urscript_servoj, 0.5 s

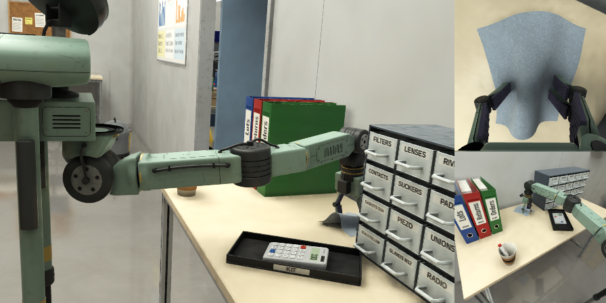R joints 18 95 -88 42 -89 88 3, 947 42 864, 12 4 -99, 35 -94 0, 80. Torso joints 618. Camera 183 -1086 1324, 31 93 -20, 95 -30 6
servoj([0.3197, 1.6653, -1.5346, 0.7297, -1.5454, 1.5431, 0.0530])
rq_move(85)
set_torso([0.618])

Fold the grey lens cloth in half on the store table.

servoj([0.3161, 1.6619, -1.5367, 0.7227, -1.5445, 1.5444, 0.0492])
rq_move(125)
